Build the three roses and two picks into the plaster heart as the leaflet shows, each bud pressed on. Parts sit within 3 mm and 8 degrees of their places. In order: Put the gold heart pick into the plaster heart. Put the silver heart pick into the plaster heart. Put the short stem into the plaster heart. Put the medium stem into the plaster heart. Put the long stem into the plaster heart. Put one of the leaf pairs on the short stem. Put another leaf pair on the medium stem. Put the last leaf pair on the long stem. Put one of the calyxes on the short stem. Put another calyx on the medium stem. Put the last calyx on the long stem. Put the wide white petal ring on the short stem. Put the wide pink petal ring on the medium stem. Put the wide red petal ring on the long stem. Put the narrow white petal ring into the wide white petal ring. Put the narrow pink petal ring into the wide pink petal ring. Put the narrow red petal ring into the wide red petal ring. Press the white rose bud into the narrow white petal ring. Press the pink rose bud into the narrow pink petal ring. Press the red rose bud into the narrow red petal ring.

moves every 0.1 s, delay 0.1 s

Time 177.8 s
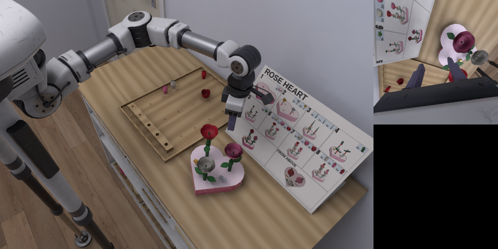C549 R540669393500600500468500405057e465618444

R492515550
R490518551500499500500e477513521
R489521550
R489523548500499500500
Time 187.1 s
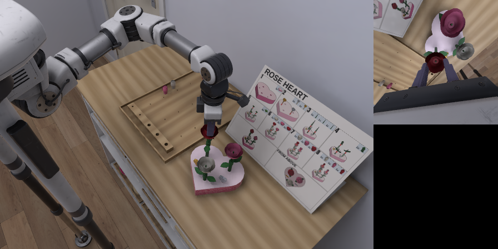C549 R521670383499600500498500400038e459617449

R500502500500500500514
R500501500500500500511
hold
hold
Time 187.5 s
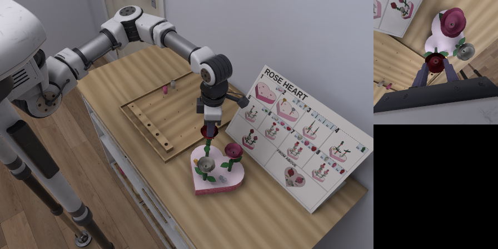C549 R521671383499600500498500400038e459617449

hold
hold
hold
hold
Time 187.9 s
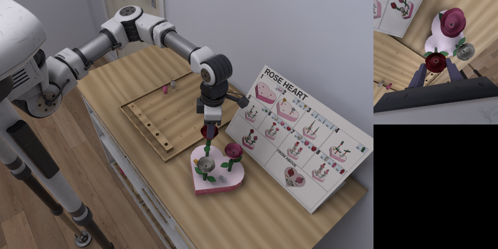C549 R521671383499600500498500400049e459617449

hold
hold
R500492500
R499484503
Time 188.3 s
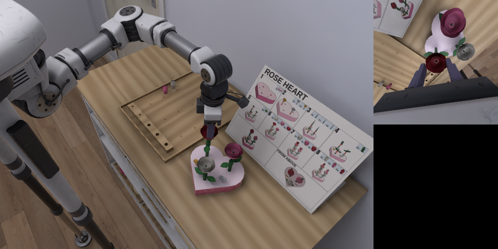C549 R521671383499600500498500400049e459617449

R497482513
R493486526500500500489
R490494540
R488501549
